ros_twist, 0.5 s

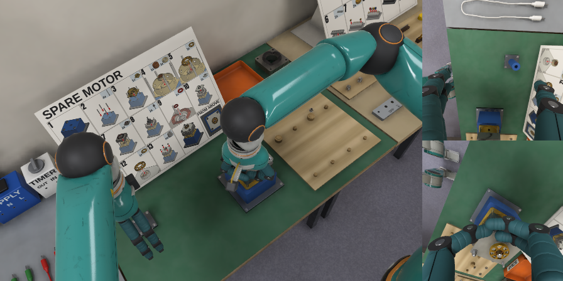R 498 -4 127, 6 -9 -99, 93 36 2, 0, tips 0 -8 130, 12 -1 127, -12 10 132. L 596 225 172, 0 0 -100, 97 -25 0, 126, tips 0 76 146, 12 -74 147, -12 -74 147. Base. Camera 277 262 778, 44 -36 -82, -75 -65 -11

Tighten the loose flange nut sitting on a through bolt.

right_twist: {linear: {x: 0.001, y: 0.001, z: 0.000}, angular: {x: 0.02, y: -0.02, z: -0.32}}
right_gripper: {position: 0.000}
right_thumb: {thumb_x: 0.000, thumb_y: 0.003, thumb_z: 0.000}
right_index: {index_x: 0.000, index_y: -0.004, index_z: -0.001}
right_middle: {middle_x: 0.000, middle_y: 0.000, middle_z: 0.001}
left_twist: {linear: {x: 0.000, y: 0.000, z: 0.000}, angular: {x: 0.00, y: 0.00, z: 0.00}}
left_gripper: {position: 0.126}
left_thumb: {thumb_x: 0.000, thumb_y: 0.000, thumb_z: 0.000}
left_index: {index_x: 0.000, index_y: 0.000, index_z: 0.000}
left_middle: {middle_x: 0.000, middle_y: 0.000, middle_z: 0.000}
cmd_vel: {linear: {x: 0.000, y: 0.000}, angular: {z: 0.000}}
